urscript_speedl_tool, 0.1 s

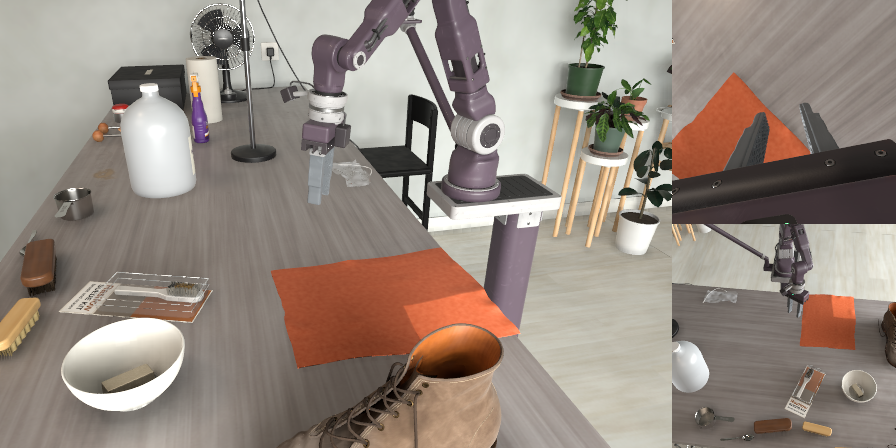R -33 374 896, -10 100 1, 29 2 96, 40. Camera 510, 0 44 90, 100 0 0

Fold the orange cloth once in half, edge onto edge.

speedl(in_tool([-0.012, -0.239, -0.010, 0.01, 0.01, -0.52]), a=5)
rq_move(151)
